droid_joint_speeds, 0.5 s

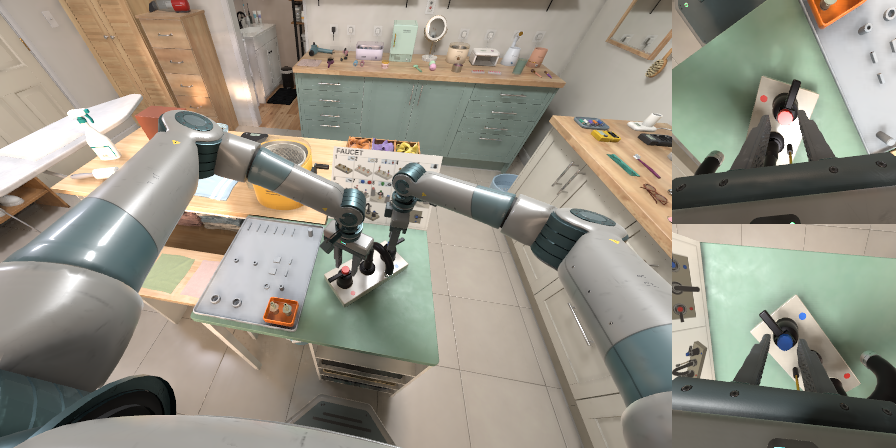R joints 71 20 -87 79 -107 83 154, 664 -86 127, 0 0 -100, -100 7 0, 44. L joints 88 19 -117 104 -99 64 -114, 533 52 127, 0 0 -100, 37 93 0, 44. Torso joints 854. Base. Head 10 48. Camera 136 14 777, 65 12 -75, 17 -98 0

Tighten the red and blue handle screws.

[0.18, 0.18, 0.08, 0.37, 0.15, 0.21, -0.06, 0.38, 0.25, 0.18, 0.11, 0.33, 0.17, 0.15, 0.06, 0.38, 0.000, 0.000, 0.000, 0.000, 0.00, 0.00]
